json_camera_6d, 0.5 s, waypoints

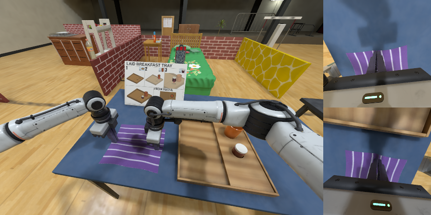R -23 193 533, 0 75 66, -15 65 -74, 6. L -243 168 562, 0 75 67, 16 -66 74, 3. Base. Camera 511, 0 -75 -66
{"right": {"position": [-0.023, 0.193, 0.533], "rotation": [0.988, 0.103, -0.115, -0.154, 0.652, -0.742], "gripper": 0.006}, "left": {"position": [-0.243, 0.168, 0.562], "rotation": [-0.987, -0.107, 0.118, 0.159, -0.656, 0.737], "gripper": 0.003}, "base": [0.000, 0.000, 0.000]}

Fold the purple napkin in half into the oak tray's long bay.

{"right": {"position": [-0.022, 0.189, 0.531], "rotation": [0.988, 0.103, -0.115, -0.155, 0.658, -0.737], "gripper": 0.000}, "left": {"position": [-0.243, 0.165, 0.559], "rotation": [-0.987, -0.107, 0.120, 0.161, -0.654, 0.739], "gripper": 0.006}, "base": [0.000, 0.000, 0.001]}
